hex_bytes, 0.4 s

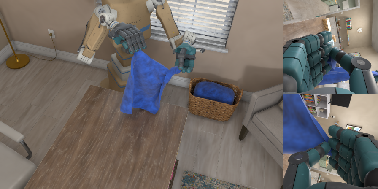R -25 871 1135, 62 18 -76, 23 -97 -5, 0, tips 0 -13 180, 43 5 183, 14 5 183, -14 5 183, -43 5 183. L 230 1041 1174, -26 12 -96, -23 -97 -6, 0, tips 0 10 180, 43 -8 184, 14 -8 184, -14 -8 184, -43 -8 184. Camera 2145, 0 73 68, 100 0 0

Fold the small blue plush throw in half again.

8249F3A5487D78B3C1FFC80080080080080080080080080080080080080080080052B64B86B714680893FFF800800800800800800800800800800800800800800800
